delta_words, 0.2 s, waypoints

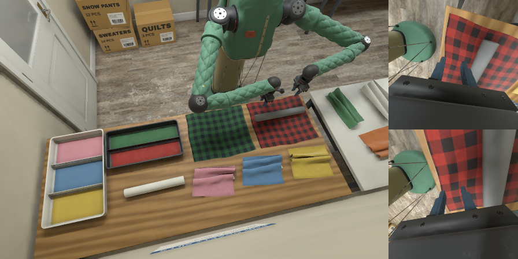R 501 1215 796, 0 100 0, 21 0 -98, 36. L 716 1162 845, 0 100 0, 20 0 -98, 36. Base. Camera 1272, 1 90 43, 100 -1 0

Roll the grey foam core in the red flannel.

R left 7 down 8 away 5 tipaway 0 L left 10 down 43 away 3 tipaway 0 B500500500
